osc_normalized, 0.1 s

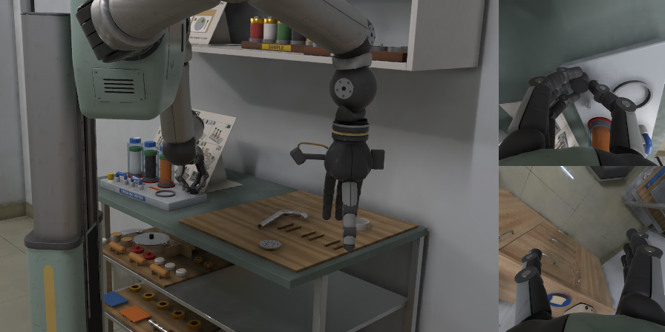R 467 -301 281, 0 0 -100, 0 100 0, 126, tips 0 -75 145, 23 74 147, 0 74 147, -23 74 147. L 77 706 57, 9 5 -99, -88 -46 -10, 24, tips 0 19 146, 23 -8 144, 0 -23 147, -23 -9 144. Base. Camera 341 -1278 614, -4 97 -23, 100 4 2

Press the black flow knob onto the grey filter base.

[0.000, 0.000, 0.000, 0.000, 0.000, 0.000, -1.00, 0.000, 0.000, 0.000, 0.000, 0.000, 0.000, 0.000, 0.000, 0.000, 0.000, 0.000, 0.000, 0.000, -0.001, -0.012, 0.000, 0.000, 0.000, 0.86, 0.000, 0.000, 0.000, 0.000, 0.000, 0.000, 0.000, 0.000, 0.000, 0.000, 0.000, 0.000, 0.000, 0.000, 0.000]
